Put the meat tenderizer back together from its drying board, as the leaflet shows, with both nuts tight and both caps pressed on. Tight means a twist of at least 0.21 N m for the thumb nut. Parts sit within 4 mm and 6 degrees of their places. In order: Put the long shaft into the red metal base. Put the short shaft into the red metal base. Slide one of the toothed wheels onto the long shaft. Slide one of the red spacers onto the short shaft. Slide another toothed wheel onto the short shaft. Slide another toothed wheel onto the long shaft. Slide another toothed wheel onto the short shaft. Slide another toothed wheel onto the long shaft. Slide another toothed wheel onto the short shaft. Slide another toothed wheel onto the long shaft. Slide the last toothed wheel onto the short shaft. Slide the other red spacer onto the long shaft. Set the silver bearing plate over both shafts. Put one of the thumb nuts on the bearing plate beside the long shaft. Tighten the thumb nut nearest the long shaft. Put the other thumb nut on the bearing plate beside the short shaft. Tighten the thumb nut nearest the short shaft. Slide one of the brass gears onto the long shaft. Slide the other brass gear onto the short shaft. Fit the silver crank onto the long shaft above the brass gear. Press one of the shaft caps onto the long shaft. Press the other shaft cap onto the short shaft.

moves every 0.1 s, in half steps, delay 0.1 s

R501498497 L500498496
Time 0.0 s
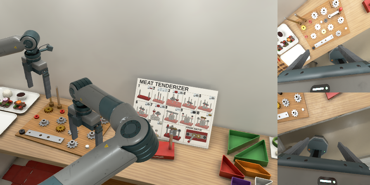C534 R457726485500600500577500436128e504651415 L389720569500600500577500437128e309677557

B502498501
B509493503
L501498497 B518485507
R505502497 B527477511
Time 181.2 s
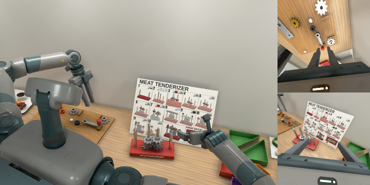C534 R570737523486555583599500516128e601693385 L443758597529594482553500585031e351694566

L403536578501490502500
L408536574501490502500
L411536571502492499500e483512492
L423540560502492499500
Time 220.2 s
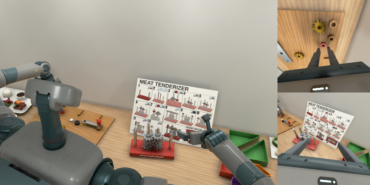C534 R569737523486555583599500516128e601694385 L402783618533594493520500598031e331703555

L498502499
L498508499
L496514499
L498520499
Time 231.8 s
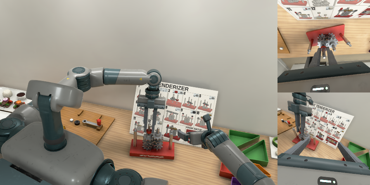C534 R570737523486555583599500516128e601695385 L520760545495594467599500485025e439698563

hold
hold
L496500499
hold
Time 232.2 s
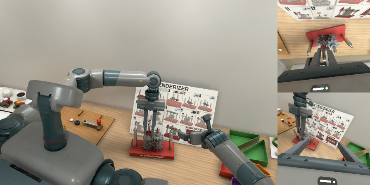C534 R570737523486555583599500516128e601695385 L520763545495594467599500485025e439699563

hold
hold
L498498499500500500515
L498498499500500500506
hold
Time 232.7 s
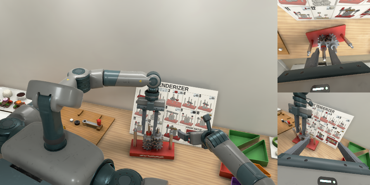C534 R570737523486555583599500516128e601695385 L520763545495594467599500485039e439699563

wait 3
L498492499
L498486501
L496472501
L494458500
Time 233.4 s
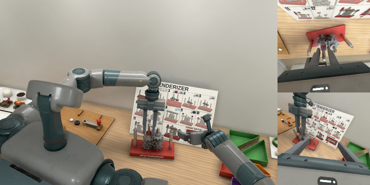C534 R570737523486555583599500516128e601695385 L520762545495594467599500485031e439699563

L494438500
L494424500
L492412500500498500500
L488408501500496500500
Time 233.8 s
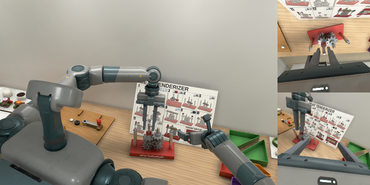C534 R570737523486555583599500516128e601695385 L520754545495594467599500485031e438694563

L472416505501492502500
L457428509503488503500
L436446509503482503500e441462520
L420460509505476503500
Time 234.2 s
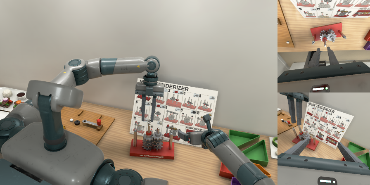C534 R570737523486555583599500516128e601695385 L517741546496594467599501489031e436687564

L401480510507470504500
L387492512507466504500
L378504516508464506500
L373510520508464506500
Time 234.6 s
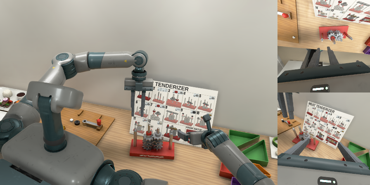C534 R570737523486555583599500516128e601696385 L504737548499596471600502503031e420682569

L373514521508464506500
L373516520506462507500
L375520519506462507500
L375524519508462506500e372504501
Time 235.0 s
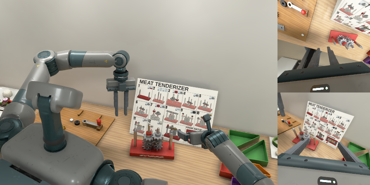C534 R570737523486555583599500516128e601696385 L485739551501597475597505523031e399683572

L375530519508464506500
L372536518508464506500
L372540516508464506500
L369540514508464506500
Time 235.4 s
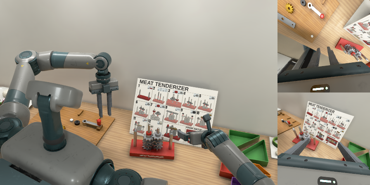C534 R570737523486555583599500516128e601695385 L466743554503598480590506543031e379684572

L369540514508464506500e371516468
Re501500504 L371540514508464506500
L376538515508464506500
L377536514508464506500
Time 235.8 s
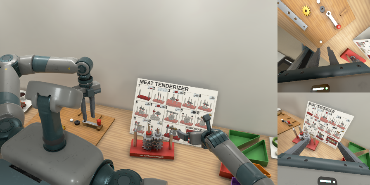C534 R570737523486555583599500516128e601696385 L446750557504599485580506560031e358686567

L380536516508464506500
L380536517508464506500
L380540517508464506500
L379542518508464506500
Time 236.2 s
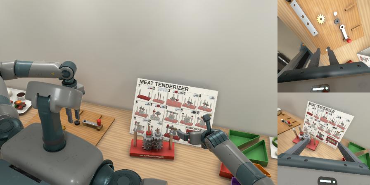C534 R570737523486555583599500516128e601695385 L427756559504599490566505575031e340690560

L377544519508464506500
L379544518508464506500e404520426
L382542517508466506500
L389538517507468504500
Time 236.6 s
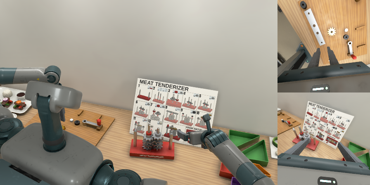C534 R569737523486555583599500516128e601695385 L408763563502600495550503586031e323694549

L405538515507472504500
L420542511507476504500
L440546510505482503500
L458548507503488503500
